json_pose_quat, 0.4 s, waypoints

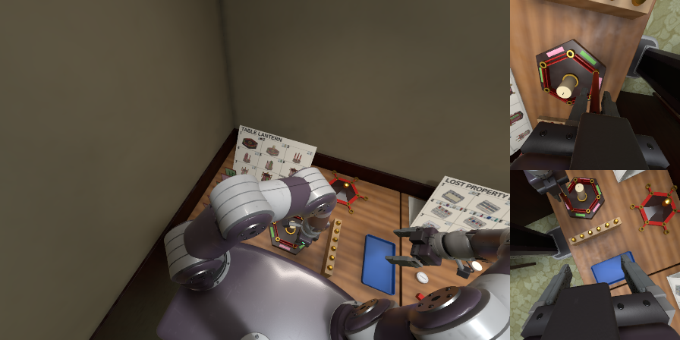R 358 -323 1132, 9 40 -91, 98 -21 0, 92. L 324 -42 953, 0 9 -100, -100 0 0, 28. Base. Camera 9 26 1818, 53 23 -81, 39 -92 0
{"right": {"position": [0.358, -0.323, 1.132], "rotation": [0.131, -0.759, -0.616, -0.164], "gripper": 0.092}, "left": {"position": [0.324, -0.042, 0.953], "rotation": [0.031, -0.706, 0.707, 0.033], "gripper": 0.028}, "base": [0.000, 0.000, 0.000]}

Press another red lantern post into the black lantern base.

{"right": {"position": [0.359, -0.323, 1.132]}, "left": {"position": [0.325, -0.040, 1.015]}}
